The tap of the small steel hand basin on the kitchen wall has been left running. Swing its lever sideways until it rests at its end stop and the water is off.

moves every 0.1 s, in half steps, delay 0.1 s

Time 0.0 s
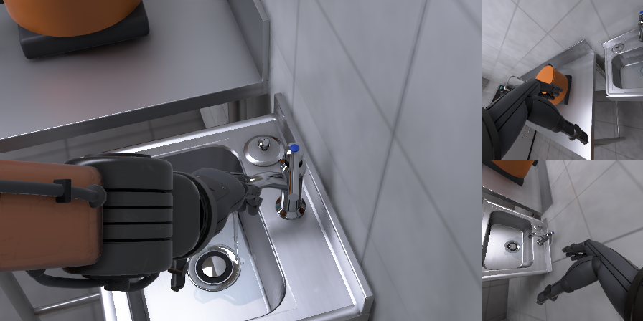C552 R489632330500600500549500587081t513490603i518589604m503590605r489590602e427542273 L402629403500600500451500413080t513510603i518411604m503411605r489410602e333539351

hold
R507506512500504500500
R518516532500510500500
R529526552500516500500
R535534566500522500500
R540542576500526500500
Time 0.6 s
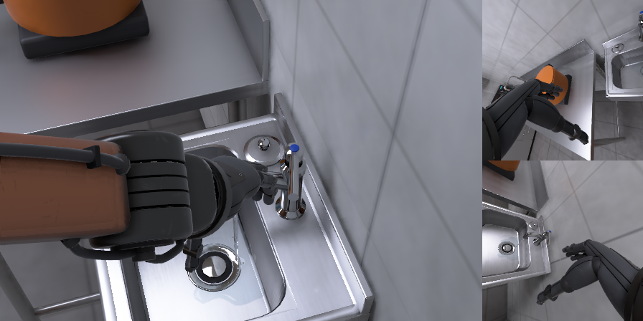C552 R495637340500600500558500581081t513490603i518589604m503590605r489590602e433546281 L402629403500600500451500413080t513510603i518411604m503411605r489410602e333539351

R545550584501530498500
R545558584499530498500
R543564581499530498500
R540574576501530498500
R536582569500530500500
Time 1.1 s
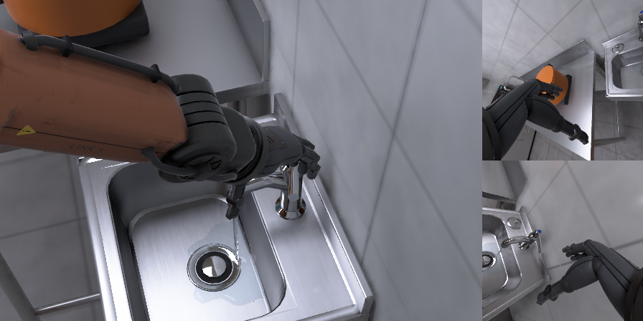C552 R506654362500600500578500562081t513490603i518589604m503590605r489590602e439560311 L402629403500600500451500413080t513510603i518411604m503411605r489410602e333539351

R530586556500530500500
R520588545501528498500
R514584531501522498500
R508572517501514498500
R504556507
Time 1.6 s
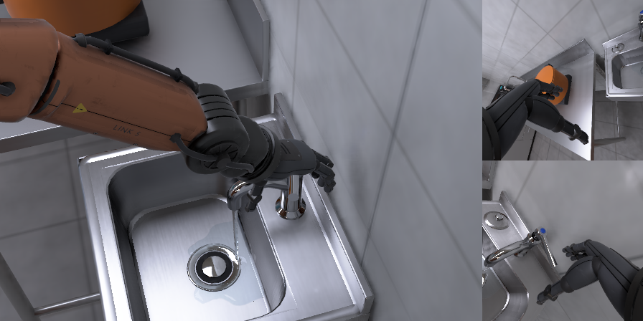C552 R511676373500600500590500544081t513490603i518589604m503590605r489590602e438582332 L402629403500600500451500413080t513510603i518411604m503411605r489410602e333539351

R502540501500502500500 L499498498
R501524498
hold
hold
hold
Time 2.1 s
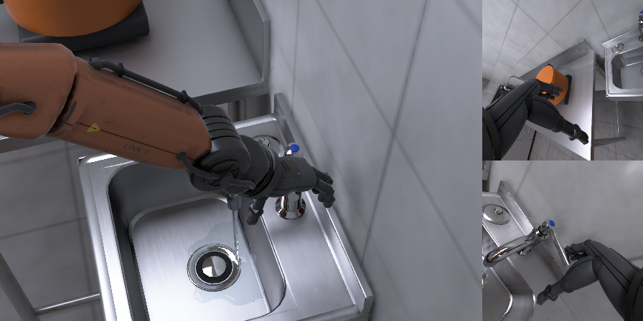C552 R512682374500600500590500543081t513490603i518589604m503590605r489590602e439586333 L402629403500600500451500413080t513510603i518411604m503411605r489410602e333539351

hold
hold
hold
R498498499
hold
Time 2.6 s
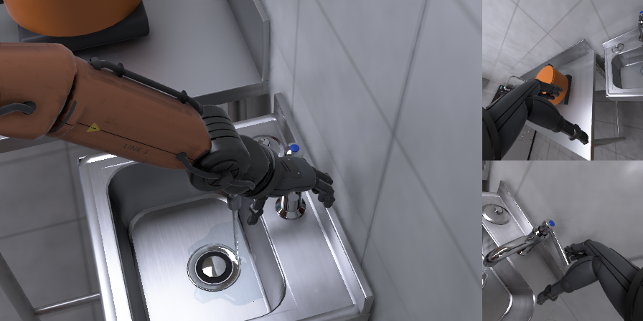C552 R512682374500600500590500543081t513490603i518589604m503590605r489590602e439586333 L402629403500600500451500413080t513510603i518411604m503411605r489410602e333539351

hold
R498498499
R488498499
R476498497
R468500497
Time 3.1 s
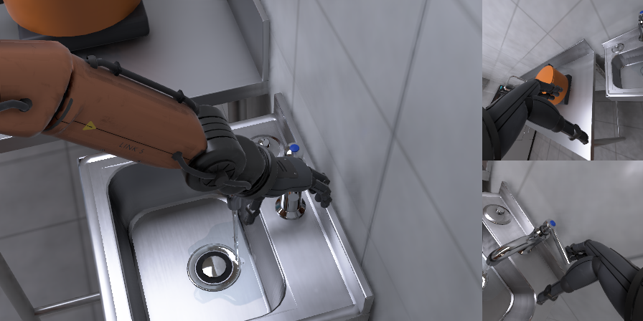C552 R509681373500600500590500543081t513490603i518589604m503590605r489590602e438584333 L402629403500600500451500413080t513510603i518411604m503411605r489410602e333539351

R463500500
R455500506
R449500510i501497501
R449500519
R450500527i501495502
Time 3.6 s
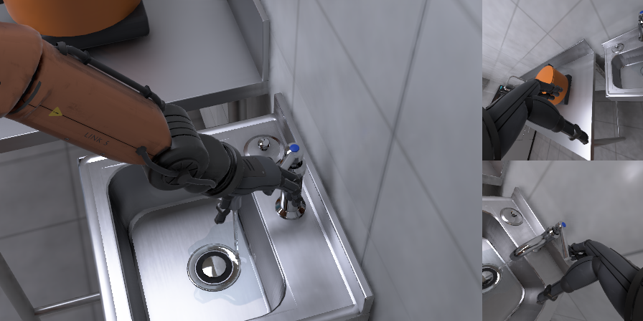C552 R499681375500600500590500543081t513490603i517592603m503590605r489590602e432579336 L402629402500600500451500413080t513510603i518411604m503411605r489410602e333539351

R460500532
R468500532i502495502
R477500531i502495502
R484502527
R490500522i503497501
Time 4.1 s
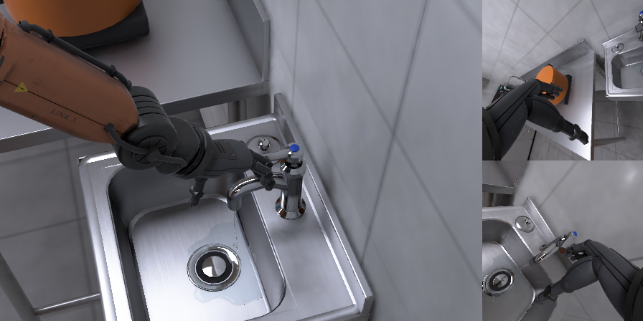C552 R492681382500600500591500542081t513490603i516588605m503590605r489590602e425580342 L402629402500600500451500413080t513510603i518411604m503411605r489410602e333539351

R493500517
hold
Ri505501500 L499500502
Ri505502500
Ri506503499
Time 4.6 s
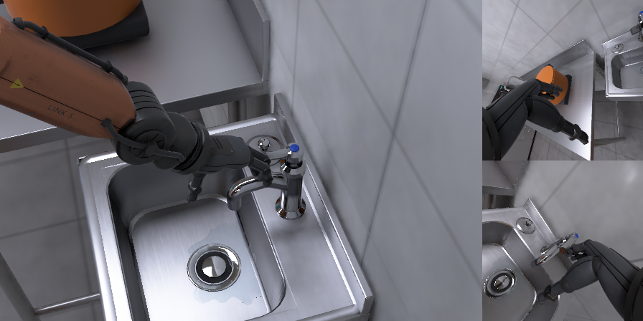C552 R492681383500600500591500542081t513489603i515586605m503590605r489590602e423581343 L402628402500600500451500413080t513510603i518411604m503411605r489410602e333539351

R493500508i506503499
R497494497
R497484482i507502499
R495466467i506503499
R490450455
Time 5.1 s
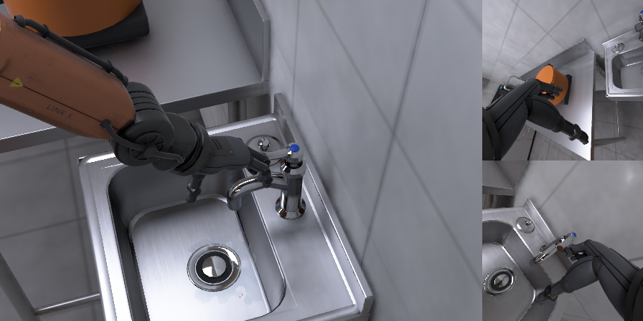C552 R491679380500600500590500543081t513489603i521586605m503590605r489590602e425579341 L402629403500600500451500413080t513510603i518411604m503411605r489410602e333539351

R479438450i498504499 L499498498
R469428449i496502499
R461432453
R458440459i498500500
R462454464 L500500500
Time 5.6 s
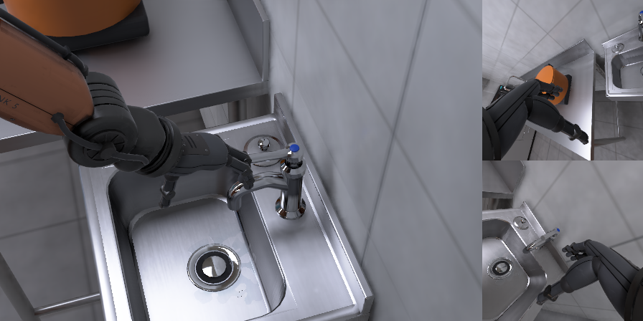C552 R484662368500600500590500543081t513489603i519589604m503590605r489590602e421560331 L402629403500600500451500413080t513510603i518411604m503411605r489410602e333539351

R468466472
R482482484
hold
hold
hold
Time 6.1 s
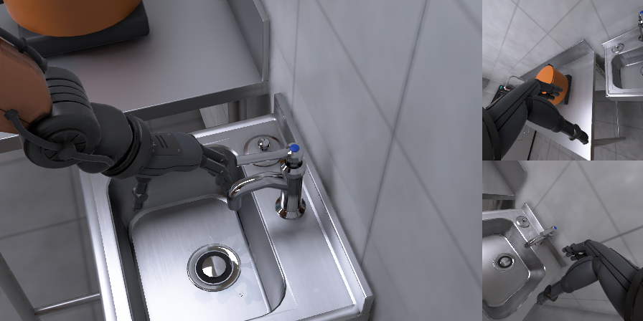C552 R479657363500600500590500543081t513489603i518589604m503590605r489590602e415552325 L402629403500600500451500413080t513510603i518411604m503411605r489410602e333539351

hold
hold
hold
hold
hold
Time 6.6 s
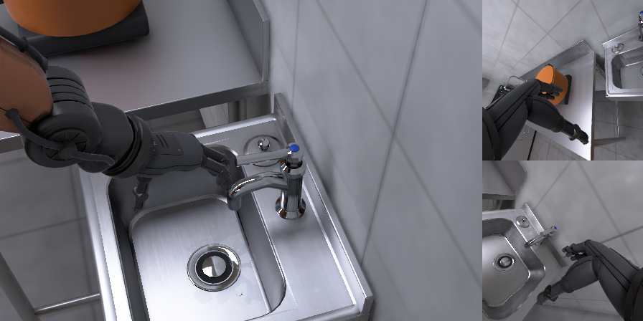C552 R479657363500600500590500543081t513489603i518589604m503590605r489590602e415552325 L402629403500600500451500413080t513510603i518411604m503411605r489410602e333539351

hold
hold
hold
hold
hold
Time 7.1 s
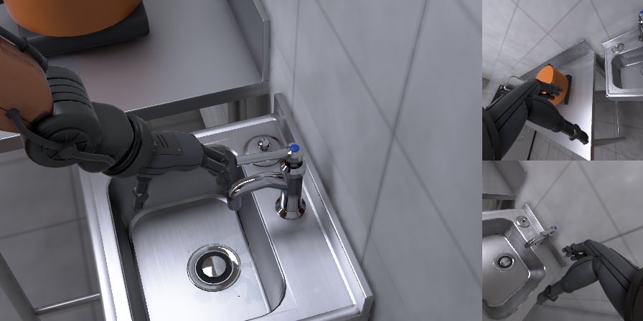C552 R479657363500600500590500543081t513489603i518589604m503590605r489590602e415552325 L402629403500600500451500413080t513510603i518411604m503411605r489410602e333539351

hold
hold
hold
hold
hold
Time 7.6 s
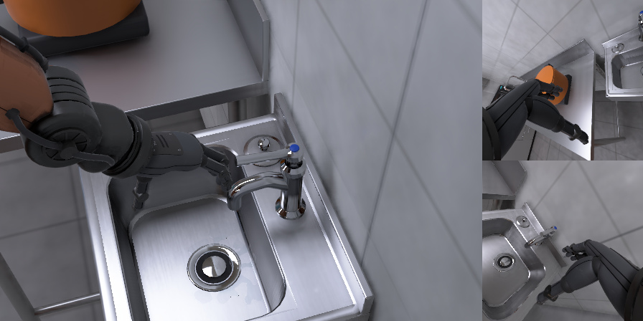C552 R479657363500600500590500543081t513489603i518589604m503590605r489590602e415552325 L402629403500600500451500413080t513510603i518411604m503411605r489410602e333539351

done
